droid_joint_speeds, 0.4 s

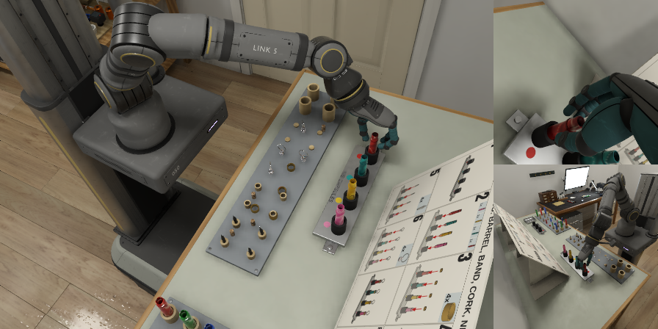R joints 21 34 52 90 -57 41 50, 582 149 928, 0 0 -100, 100 6 0, 20, tips 12 21 105, 20 54 105, 4 54 105. Torso joints 470. Base. Camera 731 -416 1636, -39 45 -80, 84 53 -12

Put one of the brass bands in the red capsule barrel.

[0.11, -0.04, 0.23, -0.19, 0.13, 0.26, -0.20, 0.68, 0.002, 0.007, 0.000, 0.000, 0.000, 0.000, 0.003, 0.001, 0.000, 0.001, 0.000, 0.000, 0.000]
